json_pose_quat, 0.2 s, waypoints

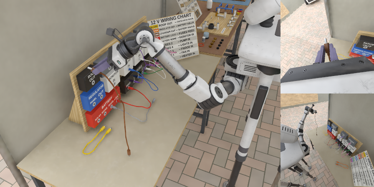R 693 530 543, 72 45 -53, 53 -85 0, 16. Base. Camera 145 1166 1051, 39 -69 -61, -88 -46 -4
{"arm": {"position": [0.693, 0.530, 0.543], "rotation": [0.133, -0.842, -0.241, -0.464], "gripper": 0.016}, "base": [0.000, 0.000, 0.000]}

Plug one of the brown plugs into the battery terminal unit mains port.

{"arm": {"position": [0.692, 0.529, 0.543], "rotation": [0.134, -0.840, -0.240, -0.467], "gripper": 0.000}}
